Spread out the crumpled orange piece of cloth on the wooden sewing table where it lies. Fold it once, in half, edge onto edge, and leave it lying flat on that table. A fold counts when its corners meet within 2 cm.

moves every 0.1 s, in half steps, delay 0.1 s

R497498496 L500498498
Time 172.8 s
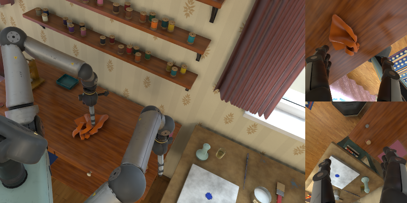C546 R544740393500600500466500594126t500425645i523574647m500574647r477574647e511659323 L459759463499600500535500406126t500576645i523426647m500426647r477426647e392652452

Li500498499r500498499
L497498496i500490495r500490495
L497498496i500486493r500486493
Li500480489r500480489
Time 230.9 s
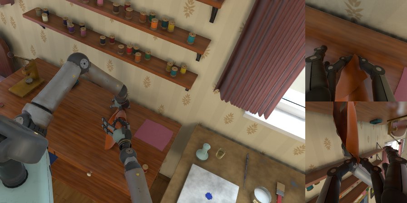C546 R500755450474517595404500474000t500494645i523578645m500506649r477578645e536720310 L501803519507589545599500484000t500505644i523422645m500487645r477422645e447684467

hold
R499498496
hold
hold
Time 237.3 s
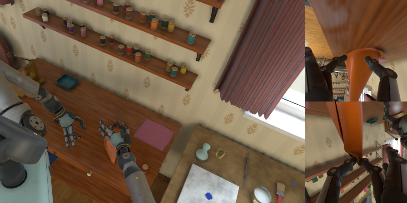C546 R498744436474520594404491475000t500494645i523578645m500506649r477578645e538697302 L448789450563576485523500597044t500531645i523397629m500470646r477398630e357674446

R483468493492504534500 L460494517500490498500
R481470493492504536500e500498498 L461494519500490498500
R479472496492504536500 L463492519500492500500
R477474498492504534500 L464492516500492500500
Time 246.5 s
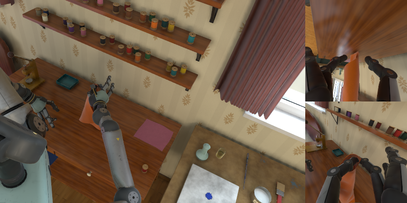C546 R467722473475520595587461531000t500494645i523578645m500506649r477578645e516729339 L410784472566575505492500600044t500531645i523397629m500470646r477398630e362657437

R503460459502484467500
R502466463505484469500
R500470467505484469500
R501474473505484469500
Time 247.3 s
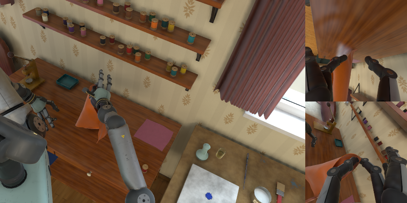C546 R468710460465529589548424544000t500494645i523578645m500506649r477578645e526709330 L410784472566575505492500600044t500531645i523397629m500470646r477398630e362657437

R501482482507482468500
R501482482507482468500
R501484484507482470500
R501486484507482470500
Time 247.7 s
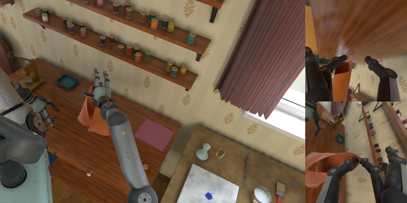C546 R469706457461534585523414545000t500494645i523578645m500506649r477578645e527700328 L410784472566575505492500600044t500531645i523397629m500470646r477398630e362657437

R502488486509482470500e499464492
R500488490509480472500e497462492
R499492492509480472500e494470499
R499494492509480472500e492476501
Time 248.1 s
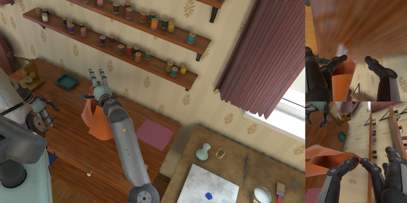C546 R469704455456538582497409541000t500494645i523578645m500506649r477578645e527693326 L410784472566575505492500600044t500531645i523397629m500470646r477398630e362657437

R499494492509480472500e492472499
R499492492511480472500
R499492494511480472500
R501494494509480472500
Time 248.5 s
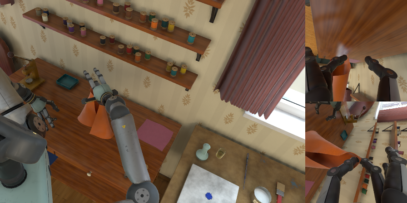C546 R469703454453542578471409531000t500494645i523578645m500506649r477578645e525687325 L410784472566575505492500600044t500531645i523397629m500470646r477398630e362657437

R499494494509478472500
R499494494510478474500
R499496492512480474500
R499494494512480474500
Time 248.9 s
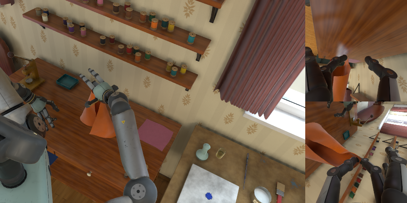C546 R469703453450547573449416518000t500494645i523578645m500506649r477578645e523681326 L410784472566575505492500600044t500531645i523397629m500470646r477398630e362657437

R499494494512478474500
R499498496512478474500
R499498496512478476500
R499496496512476478500
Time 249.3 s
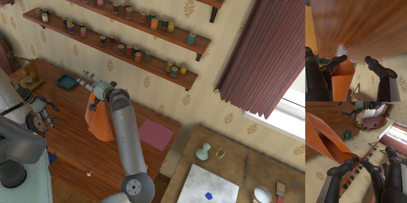C546 R469702452448551569431428501000t500494645i523578645m500506649r477578645e520676326 L410784472566575505492500600044t500531645i523397629m500470646r477398630e362657437

R500496498512476478500
R498498498512476476500
R498498498514476475500
R500498498514476477500 L498498498
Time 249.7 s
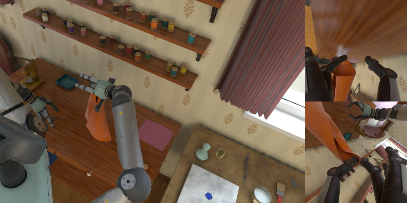C546 R469702452445554563421442481000t500494645i523578645m500506649r477578645e517672328 L410784472566575505492500600044t500531645i523397629m500470646r477398630e362657437

R499498496512476478500
R499498496512478476500
R497498496514478477500
R498498498514476477500
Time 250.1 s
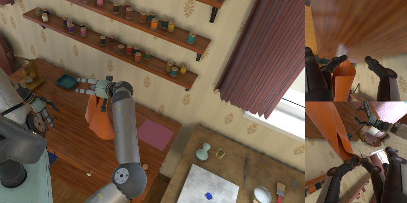C546 R469702452444558559417460461000t500494645i523578645m500506649r477578645e513668329 L409784472566575505492500600044t500531645i523397629m500470646r477398630e362657437

R498498498509480482500
R500498498506488487500
R499498496505494493500
hold
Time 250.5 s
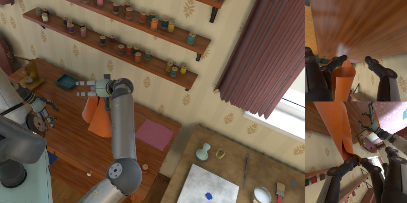C546 R469702453444562556419473449000t500494645i523578645m500506649r477578645e510665331 L409784472566575505492500600044t500531645i523397629m500470646r477398630e362657437

hold
hold
hold
hold
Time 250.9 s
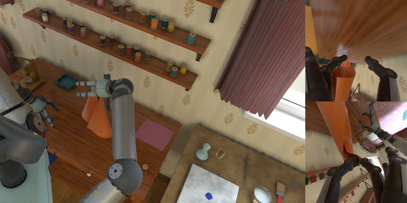C546 R469702452444561556419473448000t500494645i523578645m500506649r477578645e510665330 L409784472566575505492500600044t500531645i523397629m500470646r477398630e362657437

hold
hold
hold
hold
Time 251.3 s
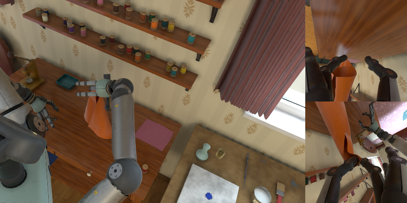C546 R469702453444561556419473448000t500494645i523578645m500506649r477578645e510665330 L409784472566575505492500600044t500531645i523397629m500470646r477398630e362657437

hold
hold
hold
hold
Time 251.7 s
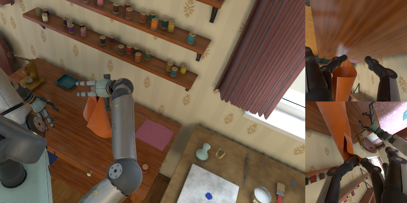C546 R469702453444561556419473448000t500494645i523578645m500506649r477578645e510665330 L409784472566575505492500600044t500531645i523397629m500470646r477398630e362657437

hold
hold
hold
hold
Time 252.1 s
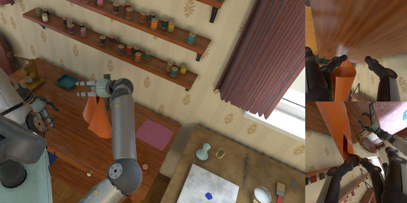C546 R469702452444561556419473448000t500494645i523578645m500506649r477578645e510665330 L409784472566575505492500600044t500531645i523397629m500470646r477398630e362657437

hold
hold
hold
hold
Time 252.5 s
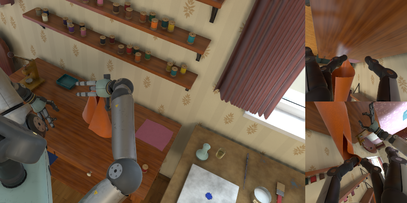C546 R469702452444561556419473448000t500494645i523578645m500506649r477578645e510665330 L409784472566575505492500600044t500531645i523397629m500470646r477398630e362657437

hold
hold
hold
hold
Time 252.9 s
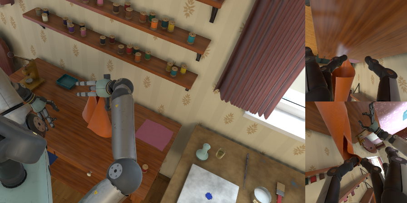C546 R469702453444561556419473448000t500494645i523578645m500506649r477578645e510665330 L409784472566575505492500600044t500531645i523397629m500470646r477398630e362657437

hold
hold
hold
hold
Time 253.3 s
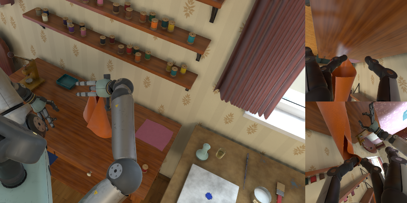C546 R469702453444561556419473448000t500494645i523578645m500506649r477578645e510665330 L409784472566575505492500600044t500531645i523397629m500470646r477398630e362657437

hold
hold
L511490492502506498500t500497500m500502500
L524480486502516498500t500495500m500505500
L539470479500524498500
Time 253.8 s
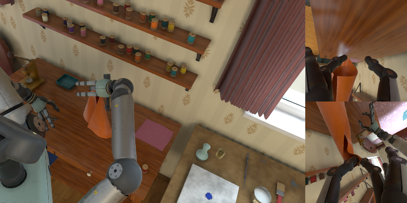C546 R469702453444561556419473448000t500494645i523578645m500506649r477578645e510665330 L411783471567574503495500600043t500531645i523397629m500470646r477398630e362657437

L550464473498530498500t500499500m500502500
L556460472500534498500t500495499i500502502m500507499r500502502
L554460472500534498500t500499500i500501500m500501500r500499499
L554460472499534496500t500495499i500501501m500506499r500501501
